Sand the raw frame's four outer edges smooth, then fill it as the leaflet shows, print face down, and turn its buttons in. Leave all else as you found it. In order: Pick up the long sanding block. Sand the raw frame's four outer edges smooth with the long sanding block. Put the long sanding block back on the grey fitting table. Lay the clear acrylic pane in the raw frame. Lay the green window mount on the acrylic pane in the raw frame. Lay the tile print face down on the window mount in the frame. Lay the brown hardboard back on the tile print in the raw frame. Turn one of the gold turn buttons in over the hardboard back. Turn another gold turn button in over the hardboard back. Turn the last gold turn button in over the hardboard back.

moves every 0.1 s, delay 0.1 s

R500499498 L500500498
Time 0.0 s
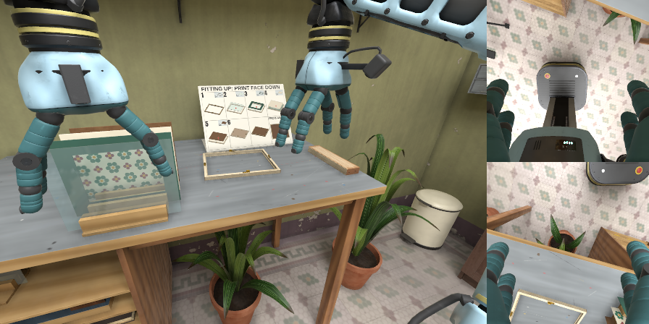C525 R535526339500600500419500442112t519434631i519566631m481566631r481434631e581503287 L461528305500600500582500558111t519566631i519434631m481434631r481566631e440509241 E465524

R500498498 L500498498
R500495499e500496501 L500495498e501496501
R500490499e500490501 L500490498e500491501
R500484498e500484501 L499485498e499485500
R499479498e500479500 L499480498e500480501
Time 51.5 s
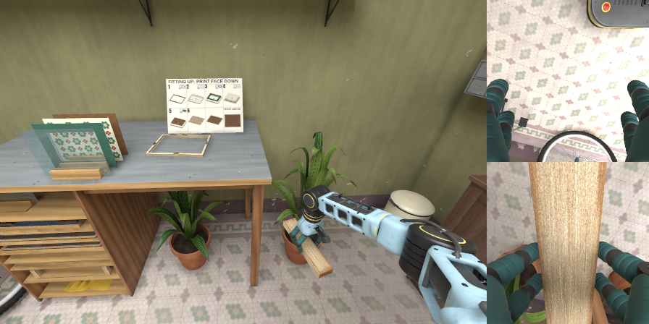C532 R560662374500600500406500465047t518469630i519532631m481532631r481469631e590583307 L404612262500600500539500408111t519566631i519434631m481434631r481566631e381555189 E477532

R500474499e499475501 L500474499e500474501
R501475499e499476501 L500475499e500475501
R501475499e498477501 L500477499e500475501
R501474499e498475501 L501476499e500475501
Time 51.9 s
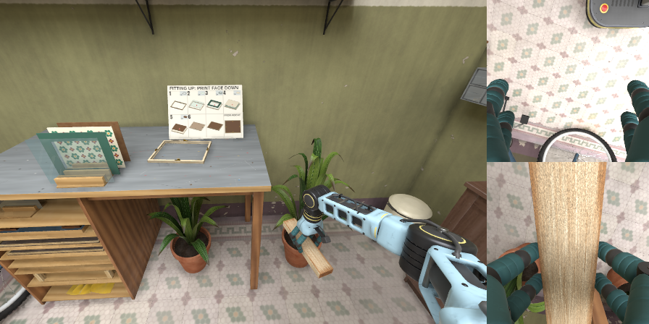C532 R560662374500600500406500465047t518469630i519532631m481532631r481469631e590583307 L403611262500600500540500408111t519566631i519434631m481434631r481566631e381555189 E477532

R500473499e498474501 L501475499e500474501
R500472499e499473501 L500473499e500473501
R500473499e498474501 L500473499e500473501
R500475499e497475501 L500476499e500473501
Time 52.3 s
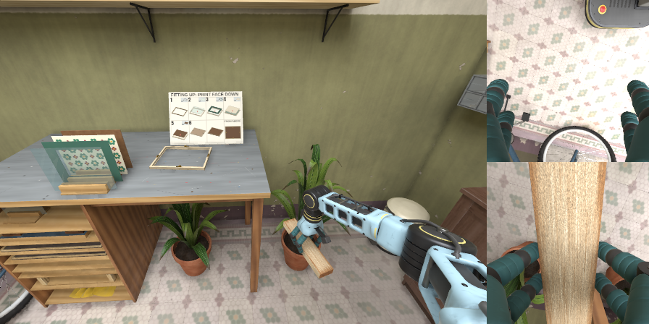C532 R560662374500600500406500466047t518469630i519532631m481532631r481469631e590583307 L404612262500600500539500408111t519566631i519434631m481434631r481566631e381556189 E477532

R500479499e496478501 L500480498e500475501
R500484499e497483501 L500485499e500480501
R500489499e498489501 L500490499e500488501
hold
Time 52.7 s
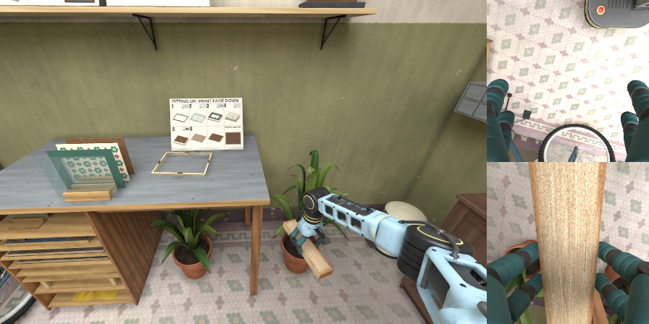C532 R560664374500600500406500465047t518469630i519532631m481532631r481469631e589584307 L404613262500600500539500408111t519566631i519434631m481434631r481566631e381556189 E477532

hold
hold
E502501
E518516
E545540
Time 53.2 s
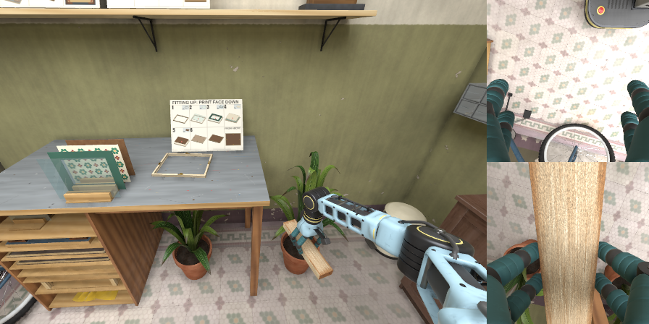C532 R561664374500600500406500466047t518469630i519532631m481532631r481469631e589584307 L404614262500600500539500408111t519566631i519434631m481434631r481566631e381556189 E477532

E572563
L500499499 E582572
E570561
hold
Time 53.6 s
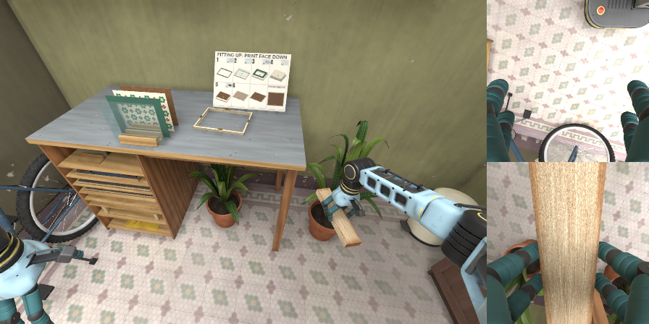C544 R595659358500600500401500490047t518469630i519532631m481532631r481469631e606579286 L415609288500600500516500401111t519566631i519434631m481434631r481566631e376551223 E491544

hold
hold
hold
hold
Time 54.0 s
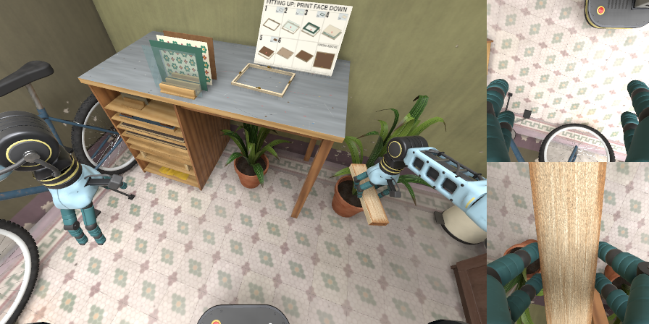C552 R613657345500600500400500504047t518469630i519532631m481532631r481469631e613577272 L425606302500600500501500400111t519566631i519434631m481434631r481566631e376548243 E500551

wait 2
Lt500501500i500499500m500499500r500501500
Lt500507497i500493497m500493497r500507497
Lt500517491i500483491m500483491r500517491
Lt500523485i500476485m500476485r500524485
Lt500520485i500478484m500478484r500522484
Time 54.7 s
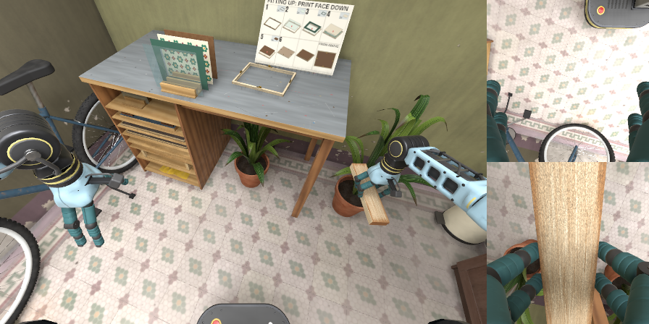C552 R613657345500600500400500505047t518469630i519532631m481532631r481469631e613577272 L425606302500600500501500400111t519578625i519423626m481423626r481577626e376548244 E500551

Lt500512490
hold
hold
hold
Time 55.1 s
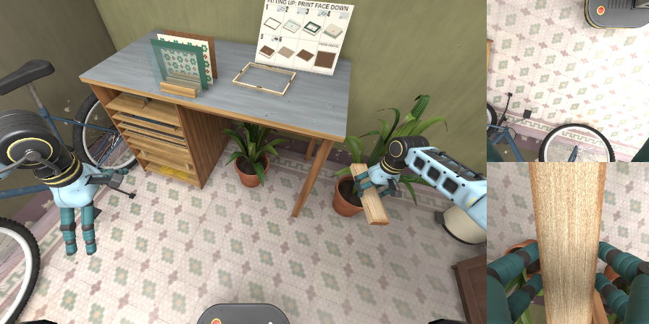C552 R613656345500600500400500505047t518469630i519532631m481532631r481469631e613577272 L425606302500600500501500400111t519593614i519406613m481406613r481594613e376548244 E500551

R495496496500504500500 L503501503t500489507i500511507m500511507r500489507
R489493492500508500500 L507502508t500498502i500503503m500503503r500497503
R482489488500514500500 L513505516500501500500t500492506i500513509m500513509r500487509
R477486484500519500500 L518507523t500495503i500505503m500505503r500495503
R474485482500521500500t500521495 L522509528501502500500t500497501i500503501m500503501r500497501e513487542
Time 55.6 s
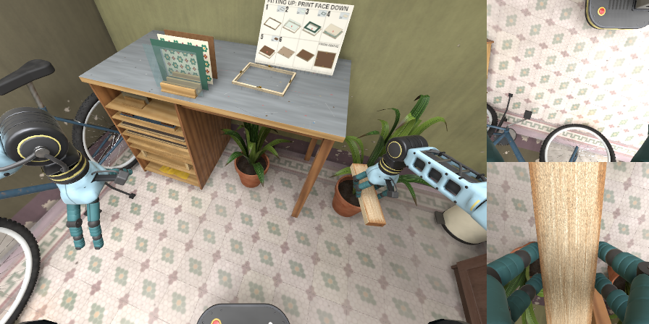C552 R610655343500600500401500513047t518469630i519532631m481532631r481469631e615576270 L427607305499600499501499400111t519588618i519412618m481412618r481588618e377547248 E500551

R473484481500522500500 L524510531t500498500i500502500m500502500r500498500e516487544
R472483480500523501500 L524510532501502499500t500497502i500505503m500505503r500495503e519488543
R472483480499523501500 L525511532t500488506i500519509m500519509r500481509e521489541
R471483480499523501500 L525510532501502499500t500496502i500505503m500505503r500495503e523492539
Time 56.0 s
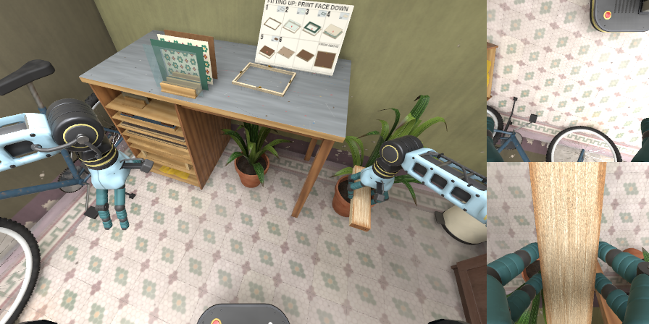C552 R601650337501600501408500538047t518469630i519532631m481532631r481469631e619574265 L435611316499600499499499400111t519582621i519418621m481418621r481582621e382543263 E500551

R472484480499523501500 L525510532t500502499i500496498m500496498r500504498e524496537
R472484480500523501500 L525510532
R472483480500523500500 L525510532502502500500
R472483480499523500500 L525510532t500501499i500498498m500498498r500502498
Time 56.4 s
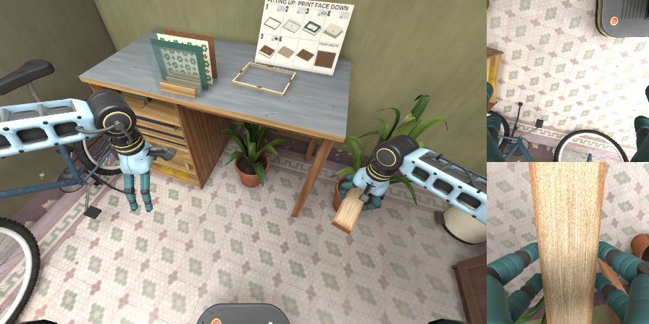C552 R591644330500600501422500563047t518469630i519532631m481532631r481469631e622572261 L444614327499600499497499400111t519580622i519421623m481421623r481579623e390540277 E500551

R472483481499523500500 L525510532501502499500
R472484481499523501500 L525510532
R471484481500522501500 L525510533501502499500
R471484480500522501500 L525510533
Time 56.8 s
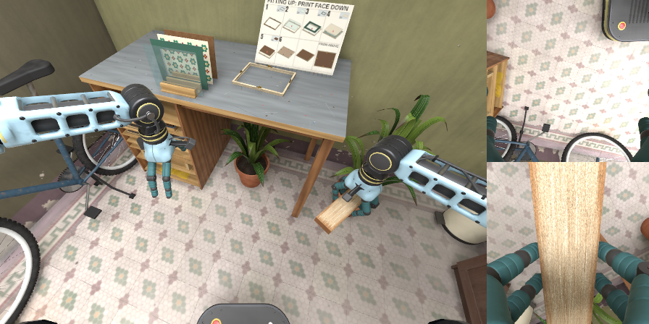C552 R581638324501600500442500582047t518469630i519532631m481532631r481469631e622571260 L452618339500600499495499400111t519581621i519419621m481419621r481581621e400542287 E500551

R471483480500523500500 L525511532502502500500
R472483481500523500500 L525511532
R472484481499523500500 L524510532502502499500
R472484481499522501500 L524510531
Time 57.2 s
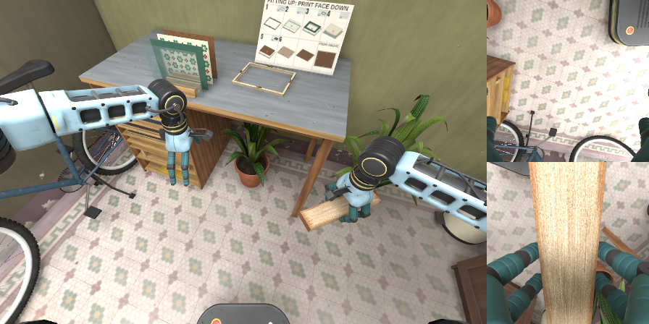C552 R571633317501600501467500594047t518469630i519532631m481532631r481469631e622571260 L461622351499600499493499400111t519581621i519419621m481419621r481581621e413545296 E500551

R473484481500522501500 L522509529
R476486484500519500500 L518507524501501500500
R482490487500514500500 L513505517
R489494492499508500500
